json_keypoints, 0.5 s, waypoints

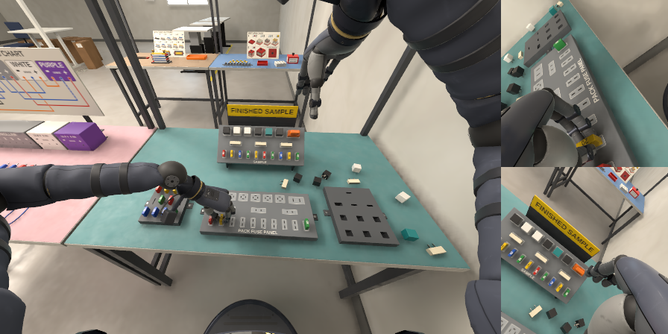R 493 -123 399, 0 0 -100, 100 0 0, 96, tips 15 -12 123, 21 106 124, 4 106 125, -13 107 122, -28 104 102. L 399 96 46, 1 0 -100, 2 100 0, 3, tips 14 -37 124, 22 -55 125, 4 -56 124, -10 -43 56, -22 -42 51. Base. Head 0 45. Camera 131 0 554, 71 0 -71, 0 -100 0
{"right": {"points": [493.3, -123.4, 519.4, 435.3, -123.5, 399.4, 551.3, -123.4, 399.4], "thumb": [14.9, -12.0, 123.1], "index": [21.1, 105.7, 124.2], "middle": [3.9, 106.2, 125.3], "ring": [-12.6, 106.7, 121.6], "little": [-28.2, 104.4, 102.2]}, "left": {"points": [397.9, 95.2, 165.9, 399.1, 107.2, 46.0, 398.7, 84.2, 45.8], "thumb": [13.5, -37.1, 123.7], "index": [21.7, -54.8, 124.6], "middle": [3.7, -55.6, 123.9], "ring": [-9.8, -43.3, 55.8], "little": [-21.8, -42.2, 50.8]}, "base": [0.0, 0.0, 0.000], "head": [0.002, 0.786]}

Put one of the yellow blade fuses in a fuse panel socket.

{"right": {"points": [493.7, -124.1, 519.4, 435.7, -124.1, 399.4, 551.7, -124.1, 399.4], "thumb": [14.9, -11.9, 123.1]}, "left": {"points": [399.3, 95.1, 165.9, 401.0, 105.7, 45.9, 400.8, 85.7, 45.8], "thumb": [14.2, -40.8, 122.7], "index": [21.8, -53.8, 124.3], "middle": [4.2, -54.4, 123.8], "ring": [-10.0, -42.8, 55.8], "little": [-21.5, -42.2, 50.7]}}
